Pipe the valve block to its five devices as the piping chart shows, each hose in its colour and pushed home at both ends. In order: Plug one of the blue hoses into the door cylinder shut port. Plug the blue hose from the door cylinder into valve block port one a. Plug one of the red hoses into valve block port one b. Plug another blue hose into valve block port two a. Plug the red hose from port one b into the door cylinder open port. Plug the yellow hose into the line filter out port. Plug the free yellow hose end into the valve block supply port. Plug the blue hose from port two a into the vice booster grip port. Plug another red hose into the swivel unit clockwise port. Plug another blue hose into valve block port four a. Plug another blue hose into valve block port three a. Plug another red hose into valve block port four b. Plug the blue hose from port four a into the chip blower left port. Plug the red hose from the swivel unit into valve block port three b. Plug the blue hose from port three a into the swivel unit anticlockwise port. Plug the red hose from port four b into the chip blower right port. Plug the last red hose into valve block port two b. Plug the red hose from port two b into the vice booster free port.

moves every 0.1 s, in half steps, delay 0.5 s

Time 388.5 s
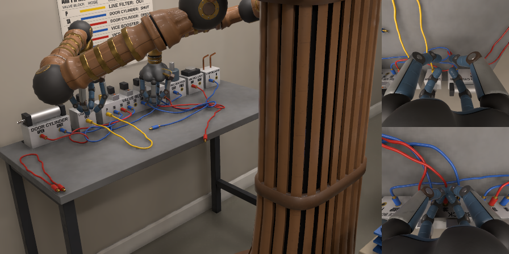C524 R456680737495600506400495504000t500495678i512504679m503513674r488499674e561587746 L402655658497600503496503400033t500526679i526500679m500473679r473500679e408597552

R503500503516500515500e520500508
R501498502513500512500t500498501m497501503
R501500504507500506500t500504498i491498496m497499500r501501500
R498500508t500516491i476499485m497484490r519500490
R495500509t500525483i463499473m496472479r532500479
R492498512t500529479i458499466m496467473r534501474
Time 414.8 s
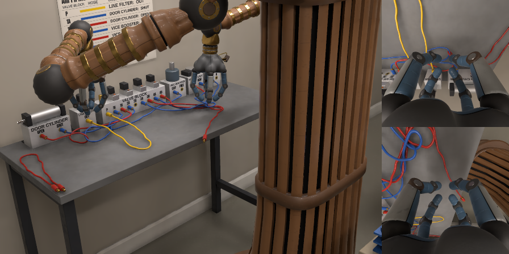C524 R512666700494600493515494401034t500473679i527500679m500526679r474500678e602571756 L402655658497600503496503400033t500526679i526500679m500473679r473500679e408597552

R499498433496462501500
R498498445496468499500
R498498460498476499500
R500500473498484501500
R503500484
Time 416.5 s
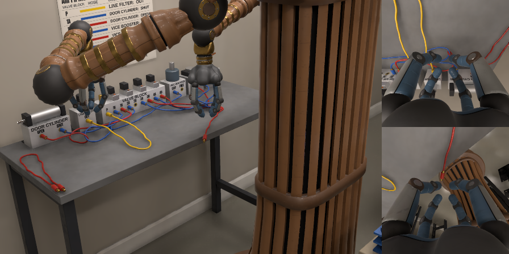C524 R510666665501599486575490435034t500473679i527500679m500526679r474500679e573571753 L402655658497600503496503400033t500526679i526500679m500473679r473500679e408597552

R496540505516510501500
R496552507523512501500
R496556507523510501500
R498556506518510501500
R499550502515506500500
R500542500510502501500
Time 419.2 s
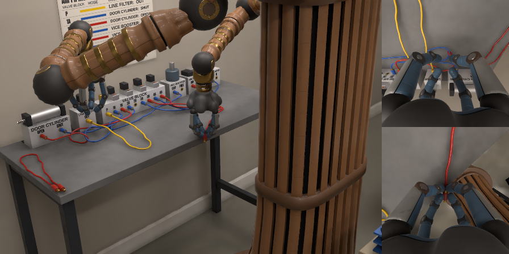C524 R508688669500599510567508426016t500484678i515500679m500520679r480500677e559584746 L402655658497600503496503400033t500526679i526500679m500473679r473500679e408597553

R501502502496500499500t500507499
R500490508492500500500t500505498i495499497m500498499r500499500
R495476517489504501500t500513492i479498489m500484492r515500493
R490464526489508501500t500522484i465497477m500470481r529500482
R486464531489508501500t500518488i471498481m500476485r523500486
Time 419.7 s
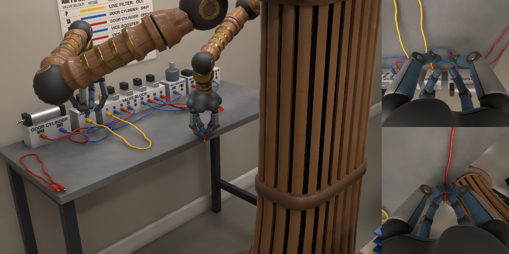C524 R508687669500599511566508426012t500488680i512501680m500520679r478500678e558584745 L402655658497600503496503400033t500526679i526500679m500473679r473500679e408597553

R484468531491508502500t500517488i470497479m502479486r518500488
R486474527491510502500t500502502i495496502m503502504r496500505
R489480522494508500500t500501502
R494490513t500500499i496495498m503500503r499500504
Rt500502498i495496495m502496501r504500501
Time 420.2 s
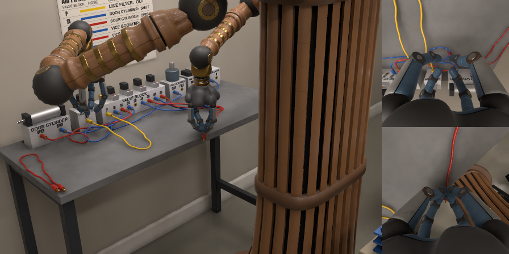C524 R506683672500600505564504423000t500495678i508503679m498513676r487500674e564580749 L402655658497600503496503400033t500526679i526500679m500473679r473500679e408597552

R502498499499500502500m502494500r506500500
Rm502493499r507500499
Rr508500499
Rm501494498r508500498
R502500501t500511494i484499491m501486492r513500492
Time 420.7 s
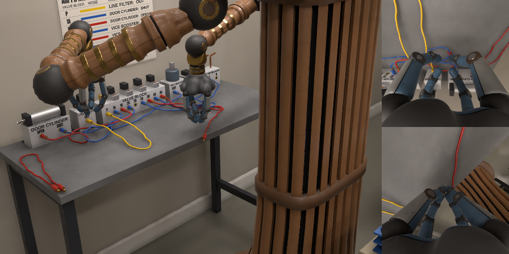C524 R502677679500600498559499419003t500491681i510503684m498514679r483500679e571576752 L402655658497600503496503400033t500526679i526500679m500473679r473500679e408597552

Rt500514492i479499488m501481489r518501489
Rt500518488i472499482m501475483r524501483
Rt500522485i467499476m501469478r530500479
Rt500525483i462498472m501465474r534500475
Rt500530478i456498464m501459466r540500467
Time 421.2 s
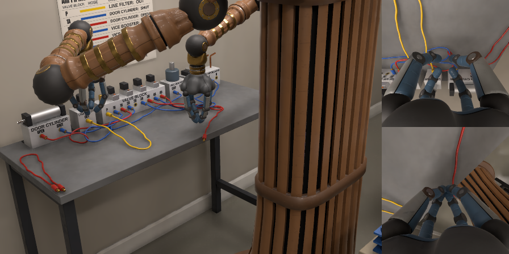C524 R502677679499600498559499419001t500491681i512501682m499511681r487499681e571576752 L402655658497600503496503400033t500526679i526500679m500473679r473500679e408597552

R504500499t500528479i458498465m501460467r539500468
R510504501500502500500t500515488i472498479m501474479r526500480
R517510505t500495497i498498493m501499494r502500494
R523516507502504499500t500483500i516499499m502516500r487501500
R525522507t500484501i516499500m501517501r486501501
R521526506502504501500t500488502i513500501
R519530506m500507501
R513530504t500498500
R508526502
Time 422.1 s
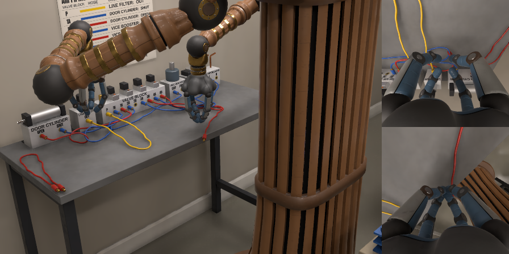C524 R504678679500600498558499419000t500491678i511501679m499509678r488499678e573577752 L402655658497600503496503400033t500526679i526500679m500473679r473500679e408597552

R504520501
R504514501
R506512502
hold
Ri500500501
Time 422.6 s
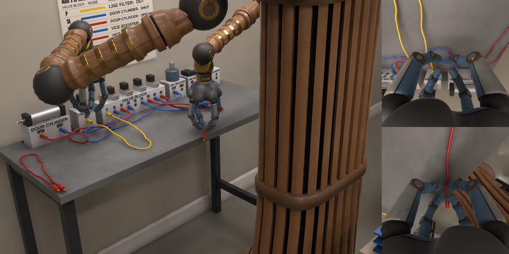C524 R509686681500600500556500417032t500474679i526500679m500526679r474500679e577581752 L402655658497600503496503400033t500526679i526500679m500473679r473500679e408597552

hold
Rt500502501i498500501m500498501r503500501
Rt500504500i496500500m501496500r504500500
Rt500504500i496500500r505500500
R504512499t500505500i495500500m500495500r505500500
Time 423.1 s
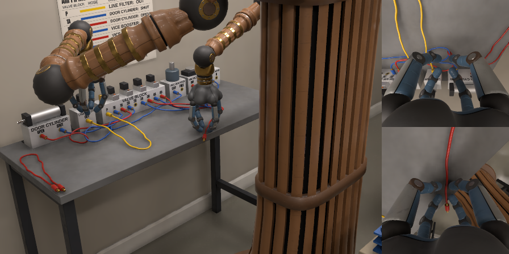C524 R509688681499600500556500417032t500474678i526500678m500526678r474500679e577582752 L402655658497600503496503400033t500526679i526500679m500473679r473500679e408597552

Rr504500501
Rt500504501i496500501m500496501r504500501
Rt500504500i496500500m500496500r504500500
Rt500504500i496500500m500496500r505500500
Rt500504500i496500500m500496500r505500500
Rt500504501i496500501m500496501r504500501
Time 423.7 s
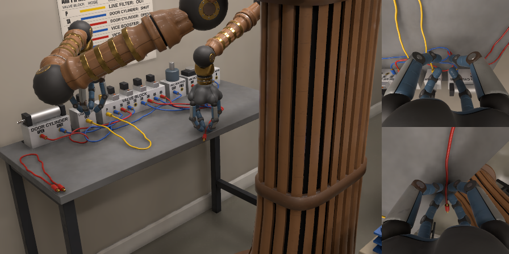C524 R509688681499600500556500417022t500480678i521500678m500521678r480500678e577582752 L402655658497600503496503400033t500526679i526500679m500473679r473500679e408597552

Rt500504501i496500501m500496501r504500501
Rt500505500i495500500m500495500r505500500
Rt500506499i494500499m500494499r507500500
Rt500507499i493500499m500493499r508500501
R504512501t500502499i497500499m500492501r502500499
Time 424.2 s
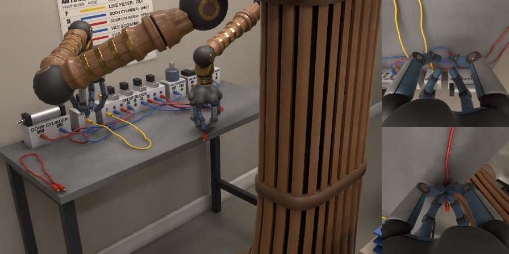C524 R509688681499600500556500417009t500487678i515500678m500515678r487500678e577582752 L402655658497600503496503400033t500526679i526500679m500473679r473500679e408597552

R505506504496502499500m499490500e508498502
R503496505491506502500t500507497i493500497m499491498r505500498e521494506
R497482511487512502500t500519490i478500487m500479484r525501487
R492472514486518504500t500528482i464500474m499465470r541500474
R484476518493528504500t500533476i456500465m499457460r549500463
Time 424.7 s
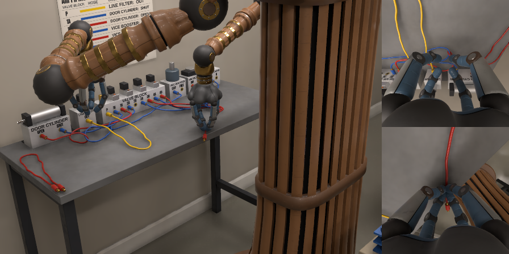C524 R508687681499600500556500417003t500490681i513500681m501512681r492500681e577582752 L402655658497600503496503400033t500526679i526500679m500473679r473500679e408597552

R480490519500534500500t500532477m499457462
R479508515507528496500i458499466m499457463
R483520509512520495500t500520487i472499481m499470479r529499477
R490524505512512495500t500519488i472499482m499471480r529498478
R495520503510504495500t500520487i471499481m499469479r530498477
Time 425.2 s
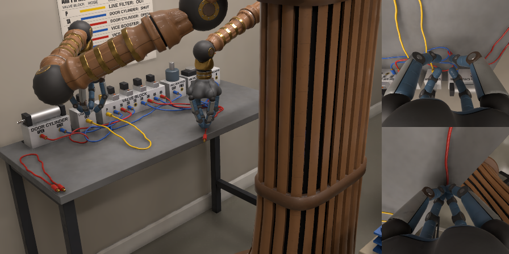C524 R507683683497600491549494413000t500491681i511500680m501509682r490501683e584580754 L402655659497600503496503400033t500526679i526500679m500473679r473500679e408597552

Rt500521486i469499479m499468477r532498476
R502502499502500501500
Rt500522486i468499478m500467476r534499476
Rt500523484i466499476m500465474r535499474
Ri467499476
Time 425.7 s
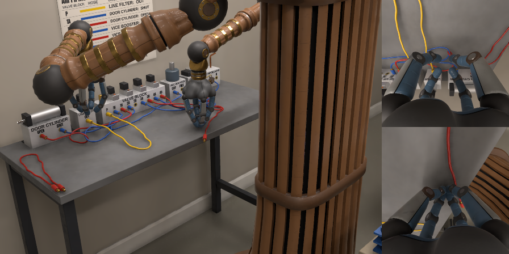C524 R502686687499600497528498404000t500492680i510501680m501510681r490502682e580584752 L401655658497600503496503400033t500526679i526500679m500473679r473500679e408597552

Ri466499476
Rt500525483i463499473m500462471r538499471
Rt500526482i462499471m500461469r539499469
Ri463499472m500462470r539499470
hold
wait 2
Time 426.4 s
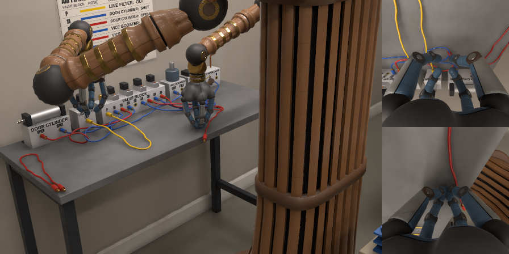C524 R502687687500600500527500404000t500492679i510501680m500510681r490501681e578584751 L402655658497600503496503400033t500526679i526500679m500473679r473500679e408597552

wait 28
R504488495502494499500t500523484i466499475m500465473r535499473
R507476485505488497500t500507492i485499487m500486488r515499488
R509468471509478497500t500488499i511499499m500509496r491499496
R512470462514472494500t500481501i521499501m500523501r477499501
R512480452517468493500t500484501i518500501m500519501r482499500
R512492447521466494500t500489501
R514496446523464494500t500495500
R516500446522466496500
R514510454519472499500
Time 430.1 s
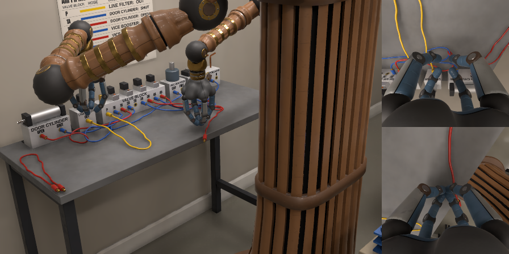C524 R503682683501600506539505408008t500486677i514500677m501513677r486501678e573581751 L402655658497600503496503400033t500526679i526500679m500473679r473500679e408597552

R513524464515478498500
R509532478509488498500
R505532489504496499500
R503528497504500501500
R502522499
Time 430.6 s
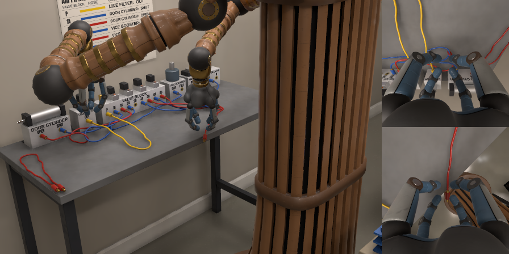C524 R506680670501597525566518427040t500471679i530500679m500530679r471500679e548578743 L401655658497600503496503400033t500526679i526500679m500473679r473500679e408597552

R502510499
R502502499
hold
hold
Rt500505500i495500500m500494500r505500500
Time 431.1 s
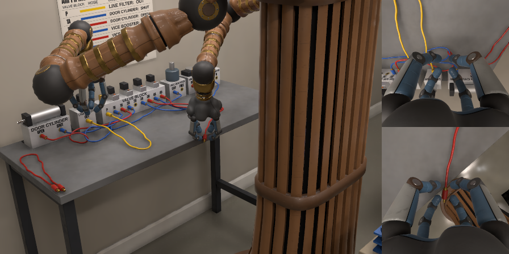C524 R507688666499595533572523434040t500470679i530500679m500530679r470500679e538584735 L402655658497600503496503400033t500526679i526500679m500473679r473500679e408597553

hold
Rt500506500i495500500m500494500r505500500
Rt500507499i495500500m500494499r505500500
Rt500507499i495500500m500494500r505500500
Rt500507499i495500500m500494500r506500500
Rt500507499i495500500m499500499r501500499
Rt500507499i495500500m499501499
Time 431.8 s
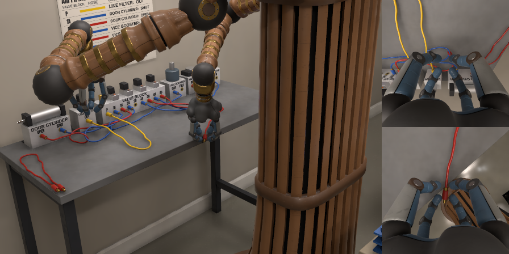C524 R507689666499594533571524434034t500472680i527500679m500526679r474500679e538584734 L402655658497600503496503400033t500526679i526500679m500473679r473500679e408597552

Rt500508499i494500500
Rt500508499i494500500
Rt500509498i500500499
Rt500510498
Rt500510498i501500499r501500500
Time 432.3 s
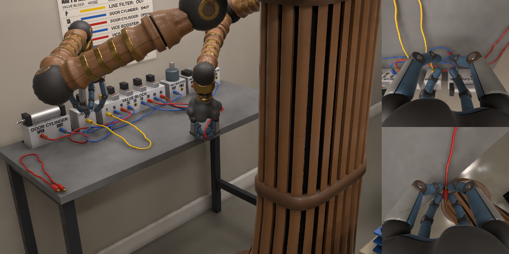C524 R507689666499594533571524434023t500478680i520500679m501521680r478500680e538584734 L402655658497600503496503400033t500526679i526500679m500473679r473500679e408597552

Rt500511498
Rt500511494i492500496m499491496r508500496
Rt500521486i478500487m499476487r523499487
R509506498495500496500t500529479i467500476m499464476r535499477
R506492500493502496500t500529479i466499474m498462473r535501475
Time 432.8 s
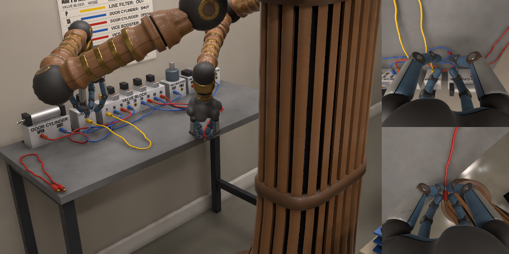C524 R507688666498594533571525434020t500483682i516500679m501523679r477500679e537584734 L402655658497600503496503400033t500526679i526500679m500473679r473500679e408597553

R499476504488508498500t500524483i469498476m498467476e524476524
R489466507481514501500r530503477e542474534
R479472515479522500500
R467488519479528502500r530503478
R461498520480528502500
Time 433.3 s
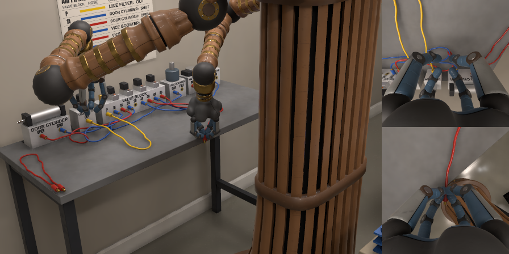C524 R507688666499595533571524434003t500494677i509502675m502516676r485498675e538584735 L402655658497600503496503400033t500526679i526500679m500473679r473500679e408597553

R465502519484526504500
R473504515486522504500
R478502510488516505500
R488500507493510504500m497467476
R497498503
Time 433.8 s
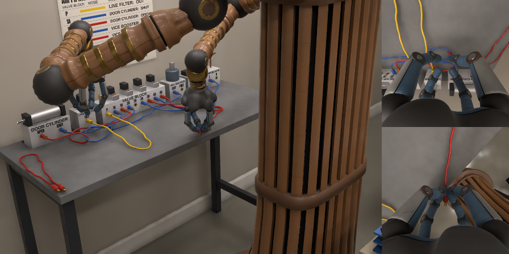C524 R502683668503598517560512421002t500494677i509503675m503516676r486497675e549581742 L402655658497600503496503400033t500526679i526500679m500473679r473500679e408597552

hold
Rt500504498i495497498m497493497r505503498
Rt500514491i482497488m497479487r518503489
R502504501499500502500t500524482i469497476m497467475r531503477
R504514501495500503500t500520486i475497482m498473481r525503483
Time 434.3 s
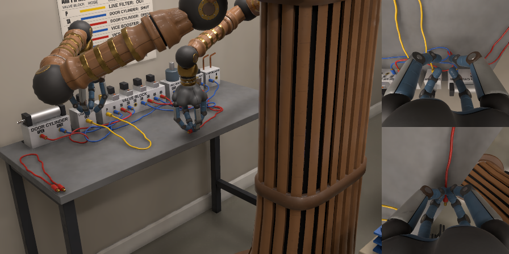C524 R495683671502600505544503410002t500494677i509503675m503515676r486497675e557584745 L402655658497600503496503400033t500526679i526500679m500473679r473500679e408597552

R504518499493500502500t500514491i483497489m497480488r517503490
R504514499495500503500t500516489i479497486m497477485r521503487
R504508499r521503486
R504504499498500501500m497476485
Rt500519486i475497482m497473481r525503483
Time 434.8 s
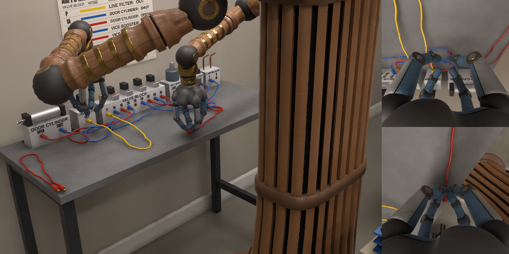C524 R494684671501600504544504410003t500494677i509503675m503516677r486497675e558585745 L402655658497600503496503400033t500526679i526500679m500473679r473500679e408597552

Rt500522484i472497479m497469478r528503480
Rt500524482i469497475m497466474r531503476
Rt500520485i473497479m497470478r528504480
Rt500505494i489497491m497485490r513504491
Rt500486502i509497501m497504500r494504501
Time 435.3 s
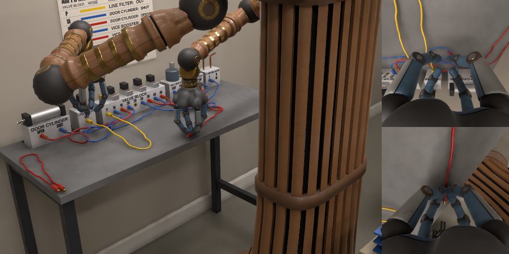C524 R495687671499600500544501410003t500493677i509503675m503516677r486497676e561587746 L402655658497600503496503400033t500526679i526500679m500473679r473500679e408597552

Rt500484501i517497504m497511502r487504503
Rt500484502m498513503
Rt500491501i510500503m498512503r490502503
Rm500504501r497501501
Rm500499500
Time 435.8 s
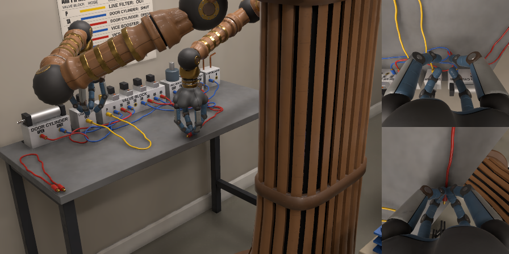C524 R495687671499600500544500410003t500493677i509503675m503515677r486496675e561587746 L402655658497600503496503400033t500526679i526500679m500473679r473500679e408597552

R502500501
R502502501
R502504499
R502504499
hold
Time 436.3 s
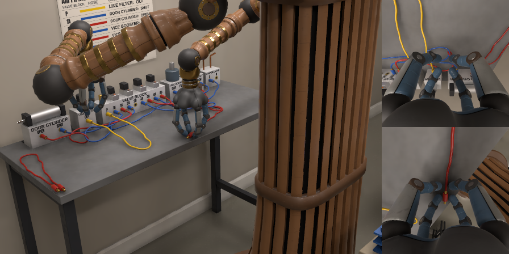C524 R495687671500600500544500410035t500474679i526500679m499529679r473500679e561587746 L402655658497600503496503400033t500526679i526500679m500473679r473500679e408597552

hold
R506504502500504500500t500504500i496500500m500496500r505500500
R507506504500508500500
R507506504500506500500t500504500i496500500m500496500
Rt500504500i496500500m500496500
Rt500504500i496500500m500501500r499500500
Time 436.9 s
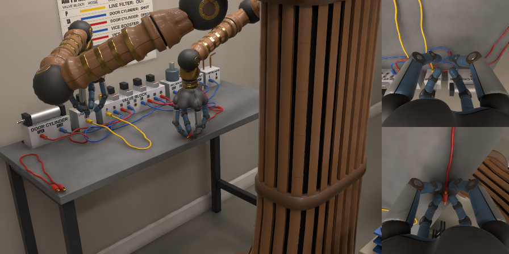C524 R495688671500600500544500410033t500474679i526500679m500526679r473500679e561587746 L402655658497600503496503400033t500526679i526500679m500473679r473500679e408597552

Rt500504500i496500500
Rt500504500i496500500r499500500
Rt500504501i496500501
Rt500504501i496500501
Rt500504500i496500500
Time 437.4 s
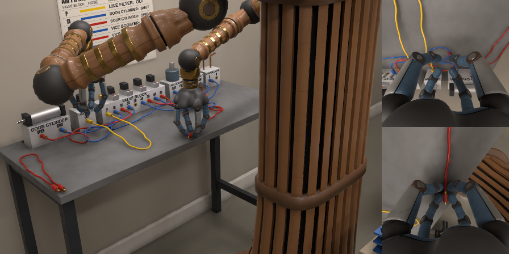C524 R495688671500600500540500409022t500480678i521500678m500522679r477500679e562588746 L402655658497600503496503400033t500526679i526500679m500473679r473500679e408597552

Rt500505500i495499500
Rt500506499i494499499
Rt500507499i499499499
R503506497t500508496i490499495m500492497r508500497
R503496497t500518489i474498484m500477488r523500488
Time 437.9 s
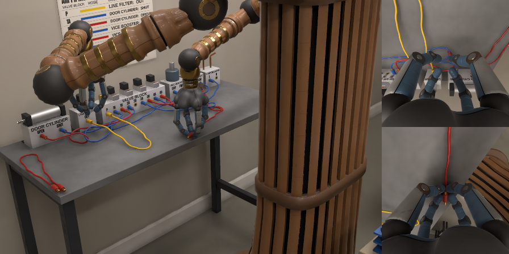C524 R495687672500600500540500408018t500486679i515501679m500524678r476500679e562588746 L402655658497600503496503400033t500526679i526500679m500473679r473500679e408597552

R505482497t500522484i467497477m500470482r529500482
R502466499t500518488i471496482m499479488r519501489
R501456498t500518488i471496481m498482489r517502489
R500458500t500515490i473495482m499485490r514501491
R502468501t500511493i479495487m499490494r508501495
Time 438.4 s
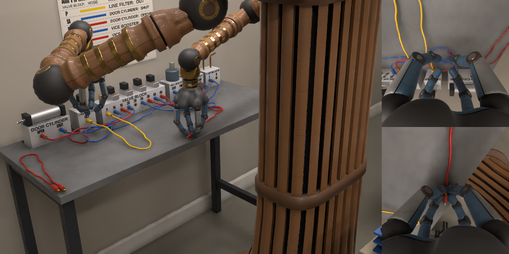C524 R495687672500600501540501408011t500490680i514503680m500521678r480500677e562588746 L402655658497600503496503400033t500526679i526500679m500473679r473500679e408597552

R502482499t500507496i485495492m499496498r503501499
Rt500503499i491495496m499502501r497501502
Ri491495495
Rt500505497i489495494m499499499r500501500
Rt500507496i488496493m499497499r503501499
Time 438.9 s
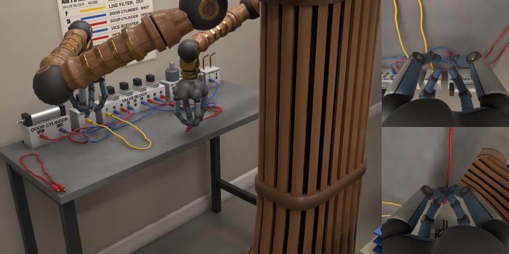C524 R495678672500600500540500408001t500493677i512505679m501514675r488499674e562583747 L402655658497600503496503400033t500526679i526500679m500473679r473500679e408597552

Ri487496493m499495498r504501498
R505498504500502500500t500508496i485496492r505501498
R516496517498506501500t500509495i484496491m499493496r506501497
R527494535493510502500t500510494i483496490m500492496r507501496
R542490554491514503500t500511494i482495489m500491495r508501496e592488528
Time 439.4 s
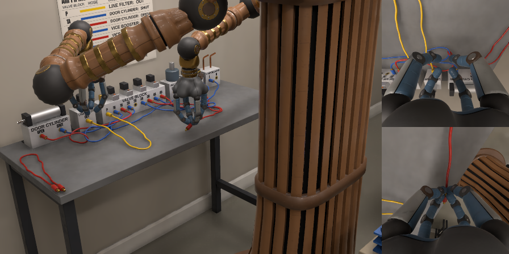C524 R495677672500600500540500408004t500492678i512504680m501516675r485499675e562582748 L402655658497600503496503400033t500526679i526500679m500473679r473500679e408597552

R553488568490518505500t500511493i480495488m500490494r509501495e615484528
R557488574489520507500t500512492i479495487m499489493r510501494e630480525
R557488574490522505500m499488493e629486514
R557488576493522504500e624484506
R559492576494522505500t500512493m501491495e621480499
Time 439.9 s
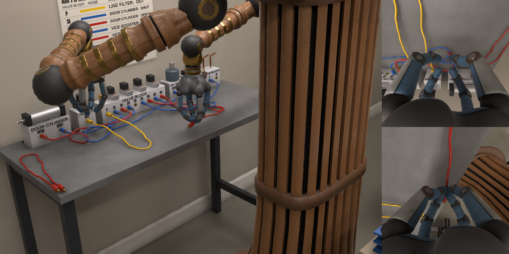C524 R499676677499600497535498406003t500493678i512505680m500515676r486499675e569582750 L401655658497600503496503400033t500526679i526500679m500473679r473500679e408597552

R561496575495522503500
R560498577495524503500i479495487r510500495
R560498577497524503500t500513492i478495486m502491495r511500494
R561498575499522502500i477495485m502490494r512500493
R558498572499524502500i476495485m502489494r513500493
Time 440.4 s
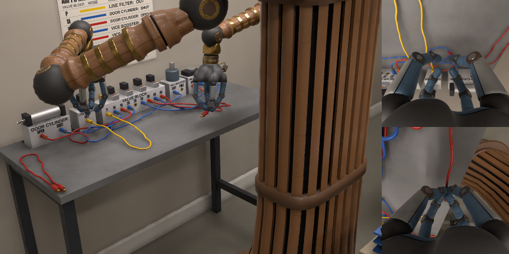C524 R514673697492599489516491402000t500493678i511505679m498511673r487500674e604577755 L402655658497600503496503400033t500526679i526500679m500473679r473500679e408597552

R556496571499526502500t500514491i476495484m502489493r513500492
R554496571500528500500i475495484m502488493r514500492
R550498571500530500500t500515490i474495483m502487492r515500491e560488474
R548500571499532502500t500516490i473495482e554492472
R546500570499534502500t500516489i473495481m502486491r516500490e550494473
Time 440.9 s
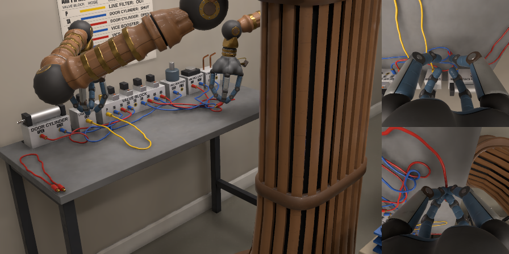C524 R530672718486598488494488401000t500494678i511505679m498511673r487500674e634572750 L402655658497600503496503400033t500526679i526500679m500473679r473500679e408597552

R541500567500536500500t500517489i472495481r517500490
R535500565500538500500i471495480m502485490r518500489
R531500564502540501500t500519487i469495477m502483488r520500487
R529500563502542501500i468495477m502482488
R525500562501542502500t500521486i466495475m502480487r522500485
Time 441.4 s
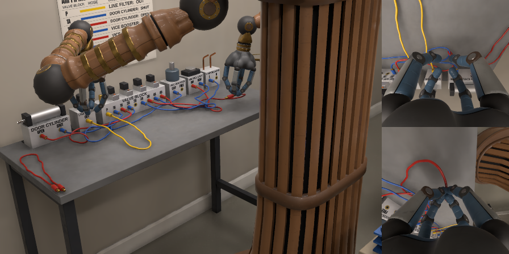C524 R544672738482598492467486407000t500494678i511505679m498511673r487500674e654569742 L402655659497600503496503400033t500526679i526500679m500473679r473500679e408597552

R521500561501542502500t500523484i463495472m502478484r525500482
R518500560501542502500t500523483i462495470m502477483r526500481e502514494
R511500560501542502500t500524482i461495469m502476482r527500480e499514498
R506502558501542504500i460495468m502475481r528500479e494522498
R497504558503544505500t500525481e489522503
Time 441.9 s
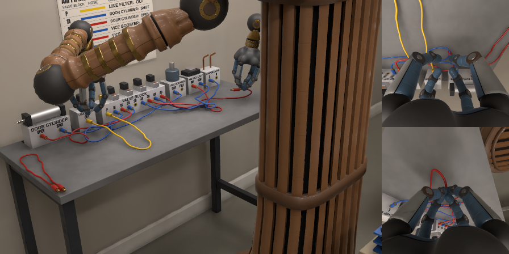C524 R553673759479598500432485429000t500495678i511505679m498510673r488500674e665572734 L402655659497600503496503400033t500526679i526500679m500473679r473500679e408597552

R489502557505544506500e481526507
R481504555505542506500
R473506555505538504500
R465506554504536501500
R461508553501530498500
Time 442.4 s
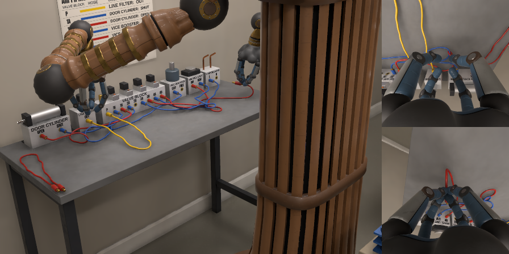C524 R556673775477597507411482458000t500495677i511505679m498510673r488500674e666575733 L402655659497600503496503400033t500526679i526500679m500473679r473500679e408597553

R457510552499522496500e430508539
R458510548496512493500
R460508542494506492500
R469506533493502494500
R479504521495500494500
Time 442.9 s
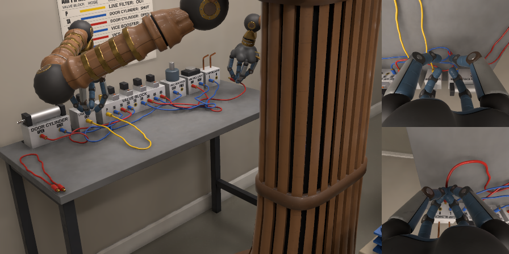C524 R549675791479596518402480493000t500495677i511505679m498510673r488500674e658583736 L402655659497600503496503400033t500526679i526500679m500473679r473500679e408597553

R489500509
hold
hold
hold
hold
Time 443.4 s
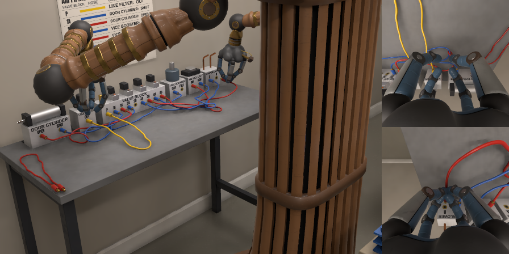C524 R540679803487598513401486503000t500495677i511505679m498510673r488500674e640584745 L402655659497600503496503400033t500526679i526500679m500473679r473500679e408597552

R499498498
hold
hold
hold
R508498488500506500500
R515500479498512499500
